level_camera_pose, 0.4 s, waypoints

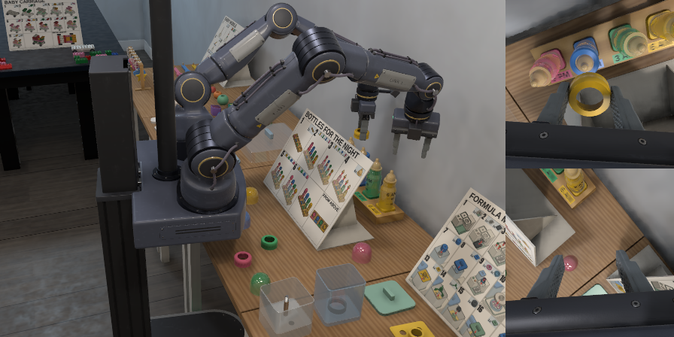R 431 630 1304, 8 95 29, 97 0 -26, 62. L 377 734 1643, 0 100 0, -6 0 -100, 48. Base. Camera 954, 1 47 88, 100 -3 0
R608658576508595529597500474062 L594683661500600500494500400048 B500500500

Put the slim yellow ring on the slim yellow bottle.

R610657563508596528597500474062 L598684652500600500549500413040
